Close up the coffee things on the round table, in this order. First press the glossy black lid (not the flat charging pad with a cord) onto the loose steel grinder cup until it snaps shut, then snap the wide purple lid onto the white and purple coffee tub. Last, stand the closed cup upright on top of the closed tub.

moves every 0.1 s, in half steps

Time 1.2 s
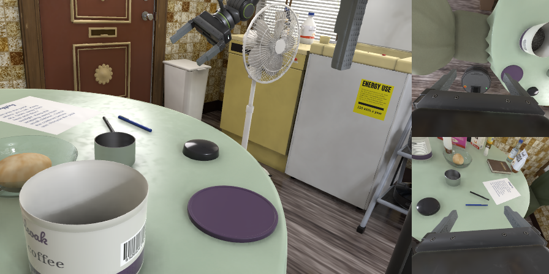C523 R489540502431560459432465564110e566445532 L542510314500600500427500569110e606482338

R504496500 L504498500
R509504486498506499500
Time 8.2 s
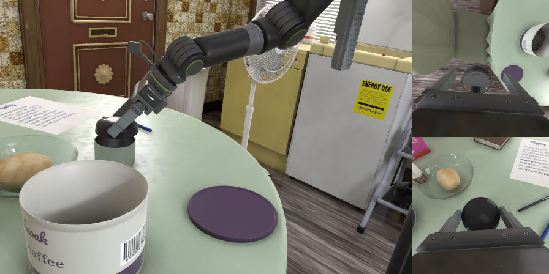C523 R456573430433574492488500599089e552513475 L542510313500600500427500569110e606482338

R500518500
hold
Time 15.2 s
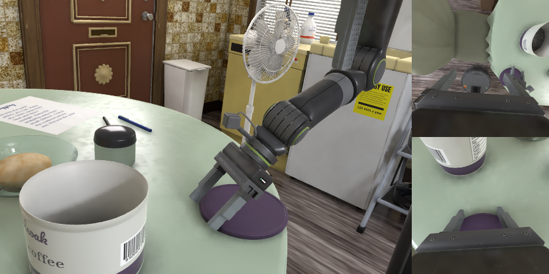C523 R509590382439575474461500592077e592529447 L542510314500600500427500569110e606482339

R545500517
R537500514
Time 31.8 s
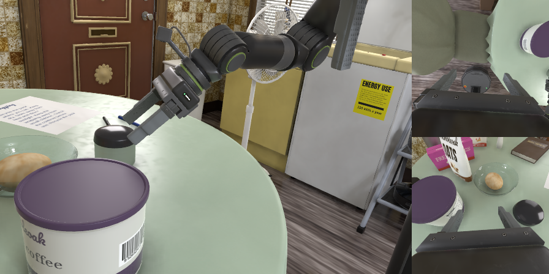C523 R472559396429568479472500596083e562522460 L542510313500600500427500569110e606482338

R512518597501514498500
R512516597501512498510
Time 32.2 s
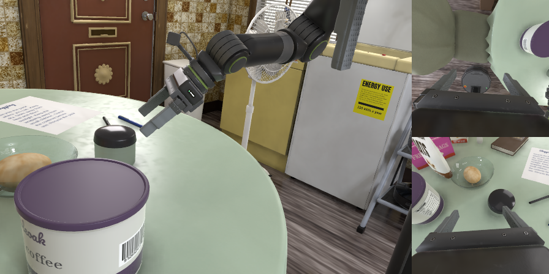C523 R474563418428568487482500598103e566519477 L542510314500600500427500569110e606482338

R513514582500512500500
R511512566500508500500
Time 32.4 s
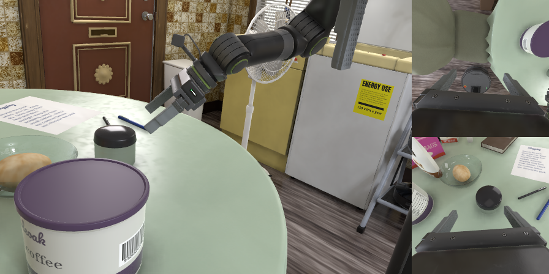C523 R476565427428569490487500599110e568517483 L542510314500600500427500569110e606482338

R507506539500506500500
R502500511
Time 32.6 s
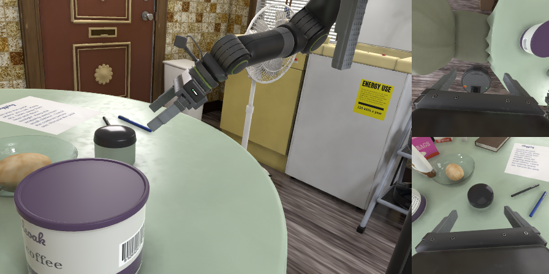C523 R476566432428569492489500599110e569516487 L542510314500600500427500569110e606482338

hold
hold
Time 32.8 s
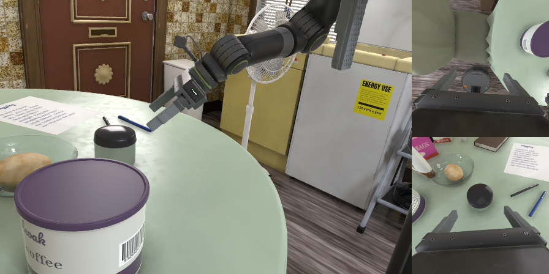C523 R476566432428569492489500599110e569516487 L542510313500600500427500569110e606482338

R482524497
R459550495
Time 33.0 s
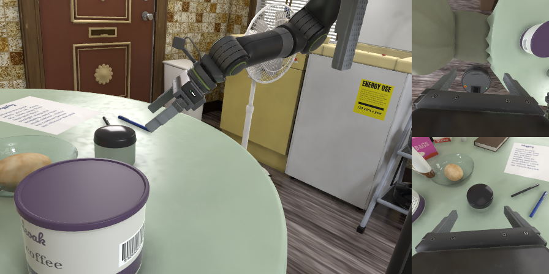C523 R476567432428569492489500599110e568516485 L542510313500600500427500569110e606482338

R446560494
R445562492
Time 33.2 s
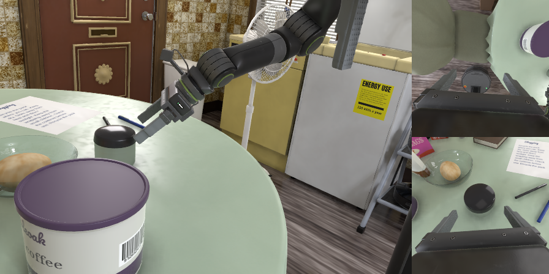C523 R468575431428569492490500599110e564517479 L542510314500600500427500569110e606482338

R452556492
R459546495
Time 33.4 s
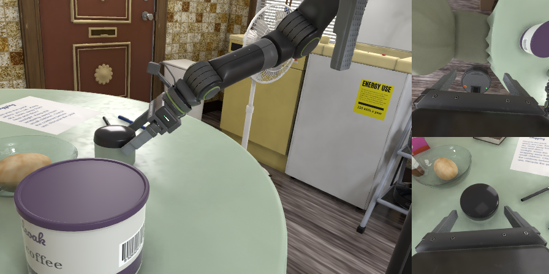C523 R463581431428569492489500599110e559518473 L542510313500600500427500569110e606482338

R469534497
R480524497
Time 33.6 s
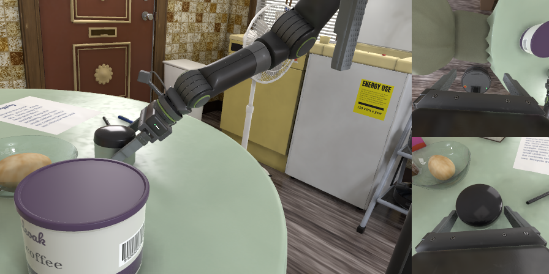C523 R458587430428569492489500599110e556517468 L542510313500600500427500569110e606482338

R493512497
hold
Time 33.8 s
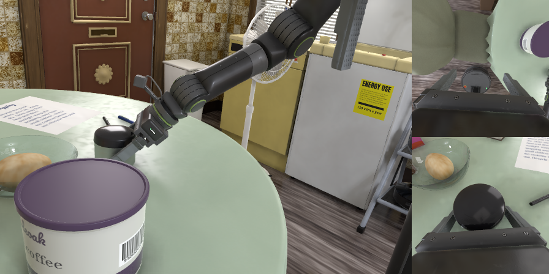C523 R456589430428569492489500599110e554517465 L542510313500600500427500569110e606482338

hold
R502496501500500500465
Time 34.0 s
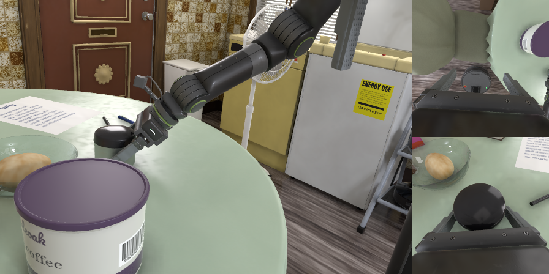C523 R457589430428569492489500599110e554517465 L542510313500600500427500569110e606482338

hold
hold
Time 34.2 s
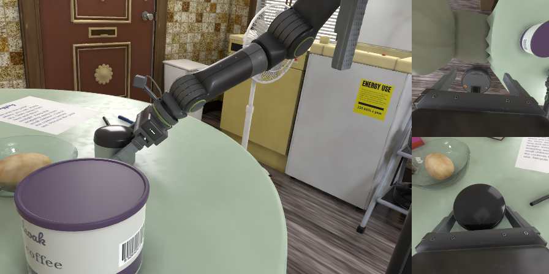C523 R456589430428569492489500599110e554517465 L542510314500600500427500569110e606482338

hold
hold
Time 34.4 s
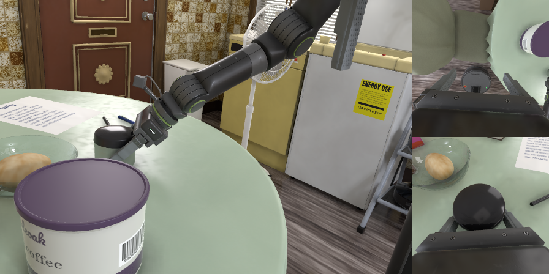C523 R456589430428569492489500599088e554517465 L542510313500600500427500569110e606482338

hold
hold
hold
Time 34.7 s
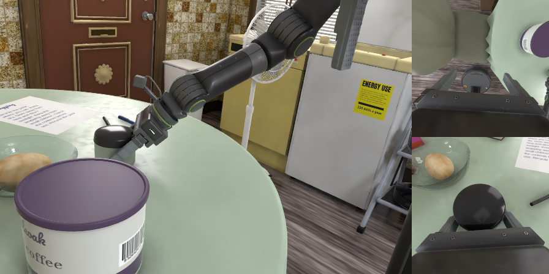C523 R456589430428569492489500599088e554517465 L542510313500600500427500569110e606482338

R504460501
R504420501
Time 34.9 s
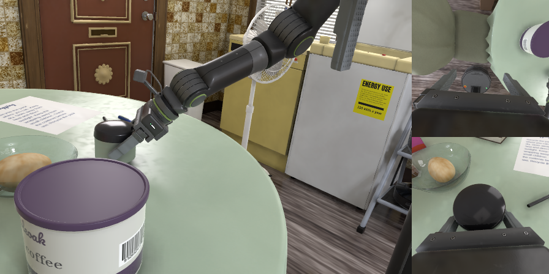C523 R456586430428569492489500599088e555517468 L542510313500600500427500569110e606482338

R502400501
R503396497
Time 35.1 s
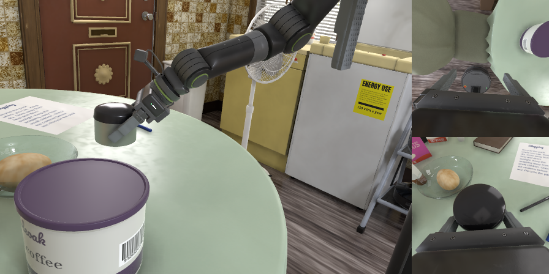C523 R457572430428569492489500599088e555515474 L542510314500600500427500569110e606482338

R504398484502498501500
R505404470502496501500
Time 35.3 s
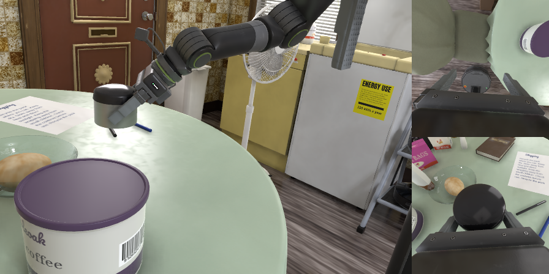C523 R457564429428569492489500599088e554513478 L542510314500600500427500569110e606482338

R510418446499492502500
R517438423499488502500
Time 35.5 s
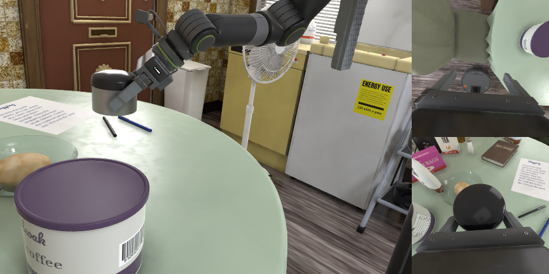C523 R458553421428568489485500599088e552512478 L542510313500600500427500569110e606482338

R521464407500486500500
R522482399500486500500
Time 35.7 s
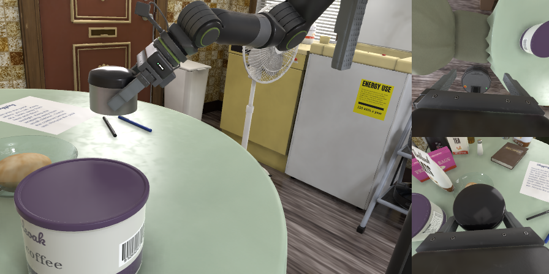C523 R460550410429569485479500598088e551514472 L542510313500600500427500569110e606482338

R520492396500486500500
R522496399498484499500
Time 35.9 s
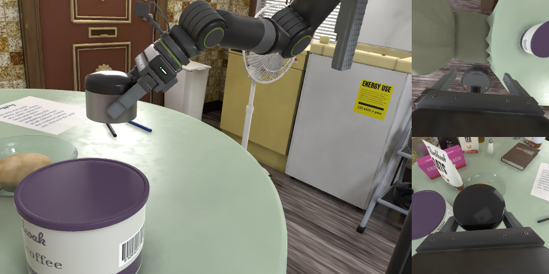C523 R462550398430569481474500597088e552516463 L542510313500600500427500569110e606482338

R523496400497484501500
R523496400499486502500
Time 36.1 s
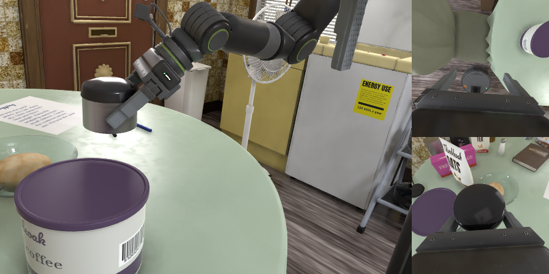C523 R464550390431569478470500595088e553518455 L542510313500600500427500569110e606482338

R522496397500486500500
R522496397500484500500
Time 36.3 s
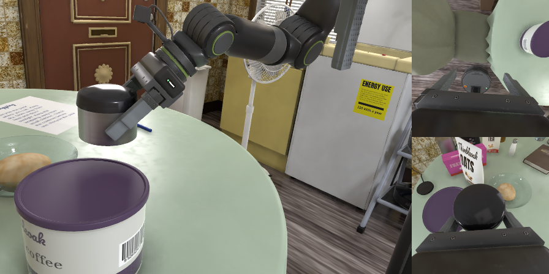C523 R466550378432569474465500594088e554519446 L542510314500600500427500569110e606482339

R523496400500484500500
R523496406500486500500
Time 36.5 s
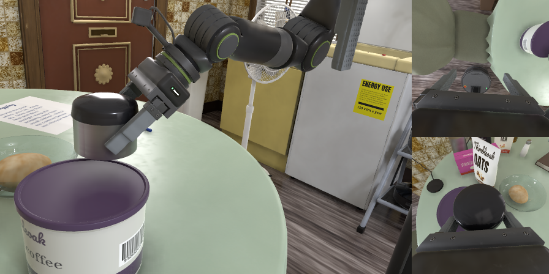C523 R468550364434569469458500591088e554519437 L542510313500600500427500569110e606482339

R521496418499488502500
R517496434497490501500
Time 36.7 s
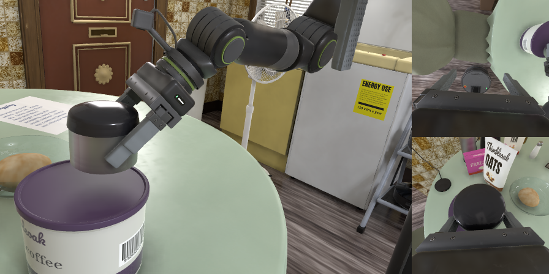C523 R470550355435568466454500589088e555518430 L542510313500600500427500569110e606482339

R512496464
R506496490500498500500
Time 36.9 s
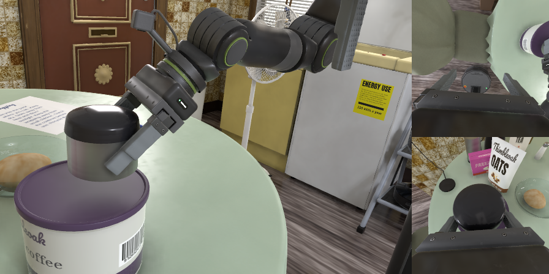C523 R471550352436568465453500588088e555517427 L542510313500600500427500569110e606482339

hold
hold
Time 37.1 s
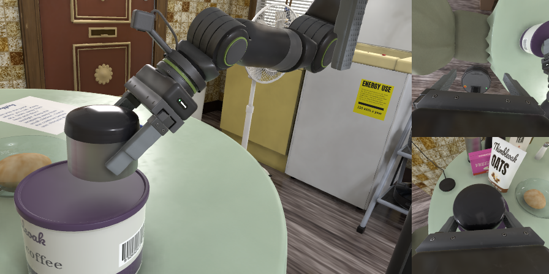C523 R471550352436569465452500588088e555517427 L542510314500600500427500569110e606482339

hold
hold
R491506495
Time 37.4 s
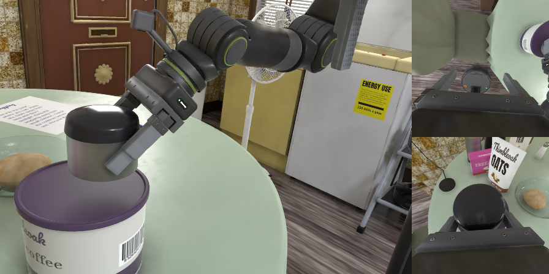C523 R471550352436569465452500588088e555517427 L542510313500600500427500569110e606482339

R480516490
R478520490
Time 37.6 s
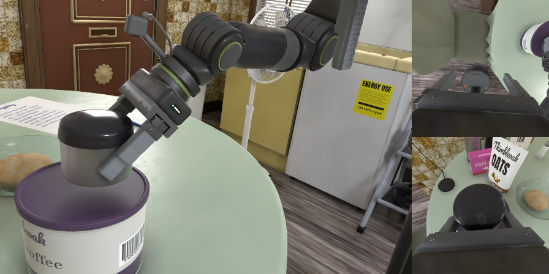C523 R468552351436569465452500588088e553515425 L542510313500600500427500569110e606482339

R483520489
R491516495
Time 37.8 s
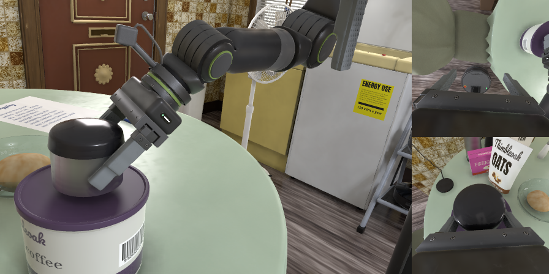C523 R466555350436569465452500588088e551514423 L542510313500600500427500569110e606482339

R501512498
R504506501
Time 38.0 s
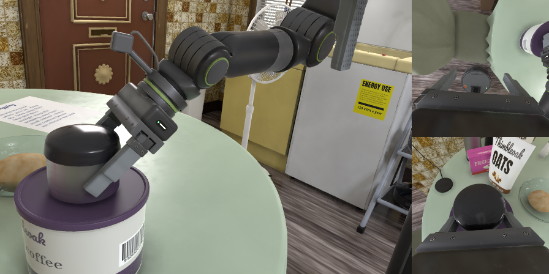C523 R465557350436569465452500588088e551513423 L542510313500600500427500569110e606482339

hold
R504500501
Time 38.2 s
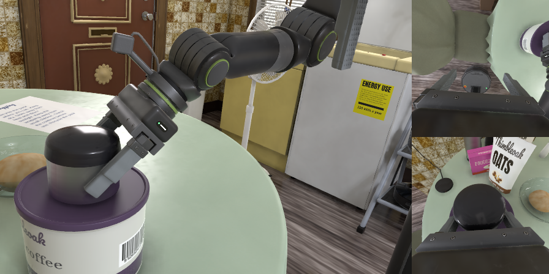C523 R465557350436568465452500588088e551513422 L542510314500600500427500569110e606482339

hold
R504500501500500500522
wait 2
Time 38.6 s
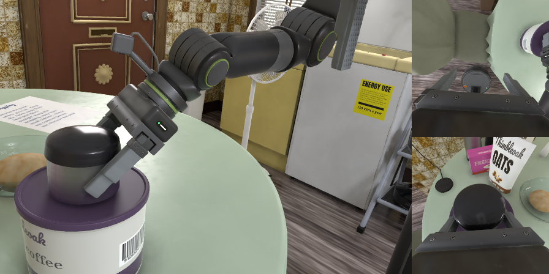C523 R465557350436568465452500588088e551513422 L542510313500600500427500569110e606482339

hold
hold
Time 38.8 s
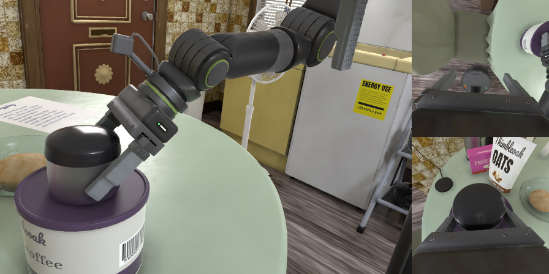C523 R465557350436569465452500588099e551513422 L542510313500600500427500569110e606482339

hold
R504494501
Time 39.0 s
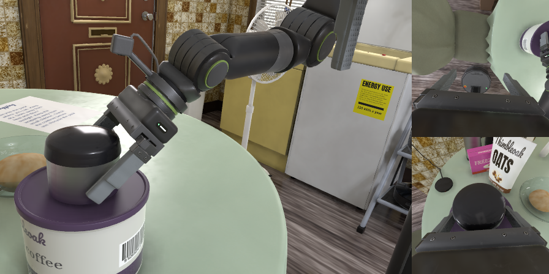C523 R465558350436569465452500588110e551513423 L542510313500600500427500569110e606482339

R516480508
R528466515
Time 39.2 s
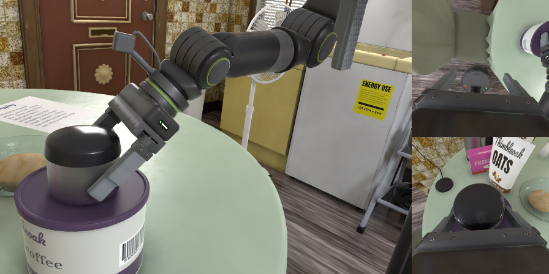C523 R466556350436569465452500588110e552514424 L542510313500600500427500569110e606482339

R542452520
R548440525
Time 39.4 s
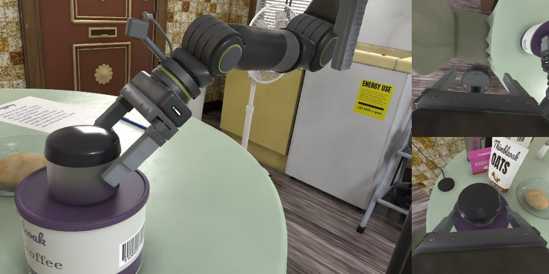C523 R471551353436569465452500588110e555517427 L542510313500600500427500569110e606482339

R550438526
R548442525
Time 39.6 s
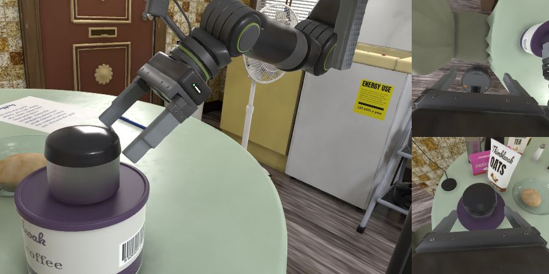C523 R475546355436568465452500588110e558519430 L542510314500600500427500569110e606482339

R543450521
R534460517
